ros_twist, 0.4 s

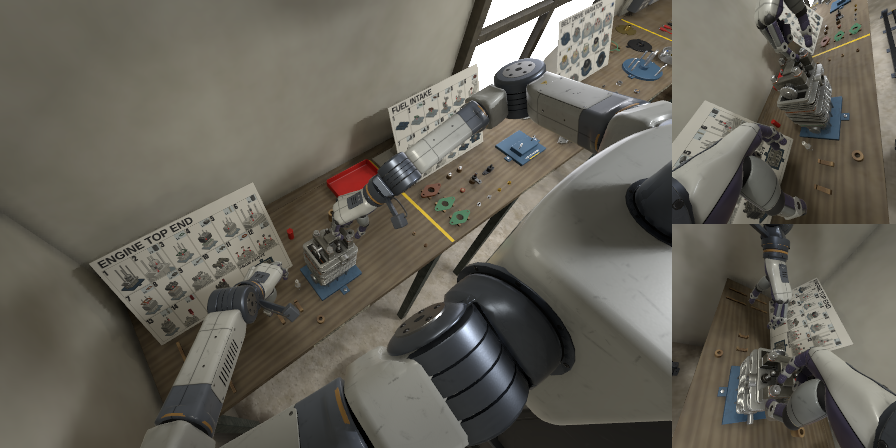R 426 68 225, 0 0 -100, 47 88 0, 15, tips 23 25 124, 21 67 125, 7 44 74, -10 40 66, -21 39 60. L 417 297 170, 0 0 -100, -67 74 0, 81, tips 15 2 124, 24 -95 125, 6 -95 125, -10 -40 66, -22 -39 59. Base. Camera 88 344 950, 44 -31 -84, -58 -82 0

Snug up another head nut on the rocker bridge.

right_twist: {linear: {x: 0.002, y: 0.013, z: 0.052}, angular: {x: 0.00, y: 0.00, z: -0.04}}
right_gripper: {position: 0.015}
right_thumb: {thumb_x: 0.000, thumb_y: 0.000, thumb_z: 0.000}
right_index: {index_x: 0.000, index_y: 0.000, index_z: 0.000}
right_middle: {middle_x: 0.000, middle_y: 0.000, middle_z: 0.000}
right_ring: {ring_x: 0.000, ring_y: 0.000, ring_z: 0.000}
right_little: {little_x: 0.000, little_y: 0.000, little_z: 0.000}
left_twist: {linear: {x: 0.000, y: 0.000, z: 0.000}, angular: {x: 0.00, y: 0.00, z: 0.00}}
left_gripper: {position: 0.082}
left_thumb: {thumb_x: 0.000, thumb_y: 0.000, thumb_z: 0.000}
left_index: {index_x: 0.000, index_y: 0.000, index_z: 0.000}
left_middle: {middle_x: 0.000, middle_y: 0.000, middle_z: 0.000}
left_ring: {ring_x: 0.000, ring_y: 0.000, ring_z: 0.000}
left_little: {little_x: 0.000, little_y: 0.000, little_z: 0.000}
cmd_vel: {linear: {x: 0.000, y: 0.000}, angular: {z: 0.000}}
